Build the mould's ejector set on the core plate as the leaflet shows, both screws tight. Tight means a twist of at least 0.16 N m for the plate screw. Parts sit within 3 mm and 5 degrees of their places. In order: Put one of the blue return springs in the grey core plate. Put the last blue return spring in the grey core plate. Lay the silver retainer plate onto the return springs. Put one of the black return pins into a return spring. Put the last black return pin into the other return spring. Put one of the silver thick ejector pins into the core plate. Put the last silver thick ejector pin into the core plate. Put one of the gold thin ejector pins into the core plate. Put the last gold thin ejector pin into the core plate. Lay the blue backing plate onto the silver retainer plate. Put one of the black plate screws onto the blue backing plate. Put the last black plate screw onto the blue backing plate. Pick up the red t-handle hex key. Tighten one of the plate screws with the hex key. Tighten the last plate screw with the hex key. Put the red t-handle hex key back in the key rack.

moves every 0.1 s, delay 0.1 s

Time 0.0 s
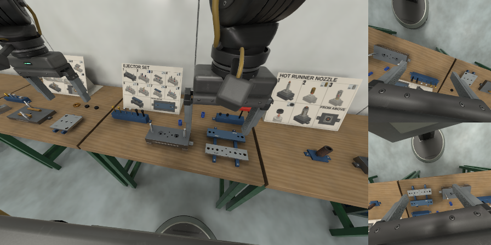C546 R517552294500600500400500509110e580486294 L409557330500600500400500509110e383480272

hold
B500500503
B500500510
B500500520
L499500499 B500500531
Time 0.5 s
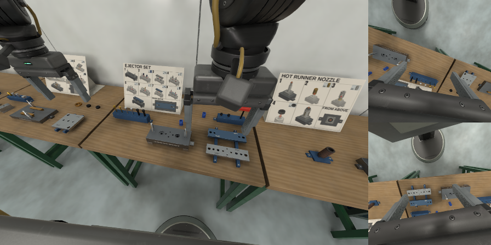C546 R517552294500600500400500509110e580486293 L409557330500600500400500509110e383480272

L498500499 B500500542
B500500551
B500500559
R499500500 L499500499 B500500566
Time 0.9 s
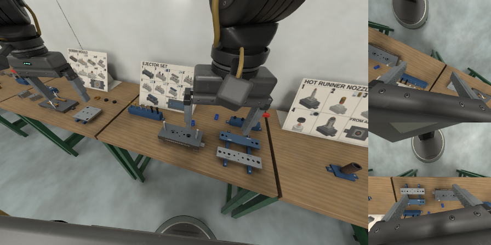C546 R517552294500600500400500509110e581486292 L409557330500600500400500509110e384480274

B500500572
B500500578
R499499499 L499500499 B500500581
B500500585
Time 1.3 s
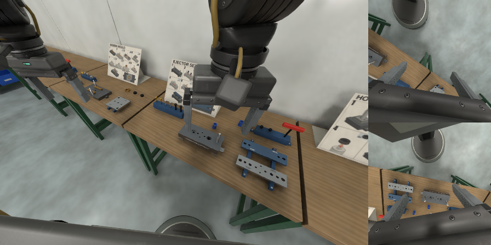C546 R517552294500600500400500509110e581486291 L409557330500600500400500509110e384480275

B500500585
B500500585
B500500584
B500500580
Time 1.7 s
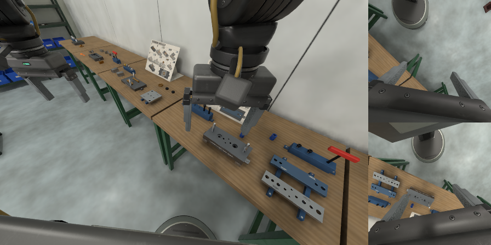C546 R517552294500600500400500509110e581486291 L409557330500600500400500509110e384481274

B500500577
B500500571
B500500564
B500500557
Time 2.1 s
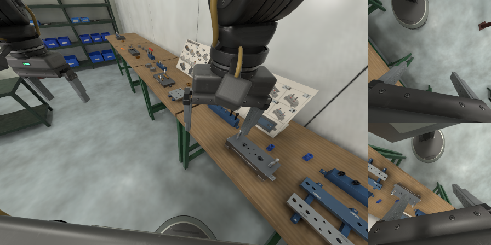C546 R517552294500600500400500509110e581486291 L409557330500600500400500509110e384481274

B500500547
L502499500 B500500539
B500500528
R502500500 L502500501 B500500518
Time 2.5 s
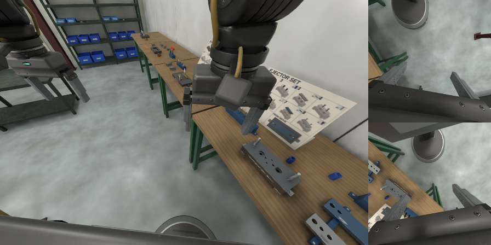C546 R517552294500600500400500509110e579486294 L409557330500600500400500509110e382481271

L502500501 B501500508
B509500502
B523500500
R501501503 B538500499
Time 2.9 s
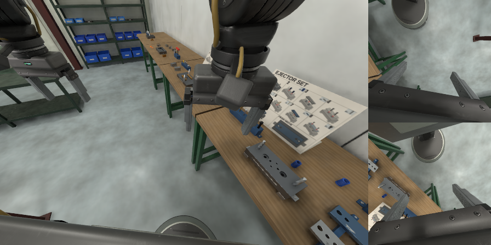C545 R517552294500600500400500509110e579486294 L409557330500600501400500509110e382481272

B551500500
B557500500
B559500500
B553500500
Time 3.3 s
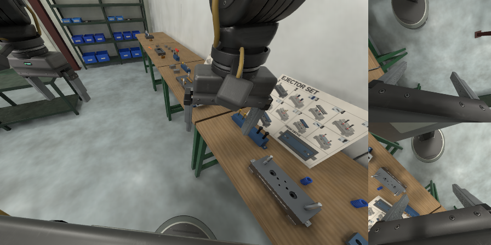C546 R517552294500600500400500509110e579486290 L409557330500600500400500509110e382480268

B542500500
L500498496 B527500500
B511500499
B502500494
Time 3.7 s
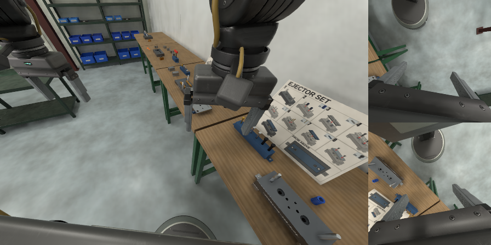C546 R517552294500600499400500509110e579485291 L409557330500600499400500509110e382480269

B499500485
B499500474
R502501502 B500500464
L503501504 B500500455
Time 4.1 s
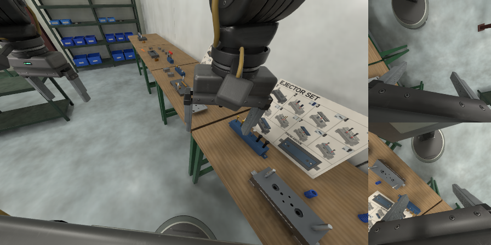C545 R517552294500600500400500509110e579486295 L409557330500600500400500509110e382480271

B500500446
B500500439
R501499497 B500500433
L501499499 B500500426
